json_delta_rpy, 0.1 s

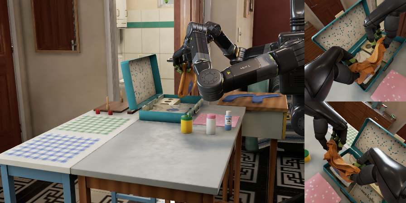R 497 -74 255, -7 25 -96, 93 38 3, 4, tips 15 32 126, 21 52 126, 4 50 127, -12 48 122, -28 49 110. L 500 26 253, -9 -25 -96, -91 41 -3, 5, tips 16 -37 124, 21 -57 125, 4 -57 125, -13 -53 122, -28 -54 109. Base. Camera 92 1587 460, 34 -91 -22, -94 -35 -2

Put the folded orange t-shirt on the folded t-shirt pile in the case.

{"right": {"position": {"x": -1.0, "y": -0.9, "z": -4.5}, "rotation": {"roll": 0.0, "pitch": 0.3, "yaw": 0.0}, "grip": 0.00}, "left": {"position": {"x": -0.9, "y": -1.1, "z": -4.9}, "rotation": {"roll": -0.1, "pitch": 0.5, "yaw": 0.0}, "grip": 0.00}}
